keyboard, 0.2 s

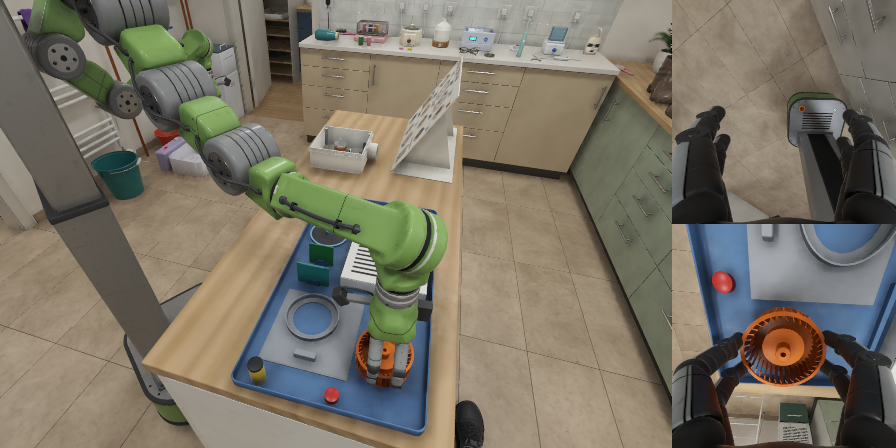R 90 529 306, 1 100 0, 18 0 98, 83, tips 19 -50 147, 18 48 147, -18 47 147, -18 -49 147. L -442 524 1216, 0 100 0, 65 0 -76, 126, tips 18 74 147, 18 -74 147, -18 -74 147, -18 74 147. Base. Camera 581, 1 64 77, 100 -1 0

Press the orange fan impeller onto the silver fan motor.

R> a6 r13 w46 q5 x15
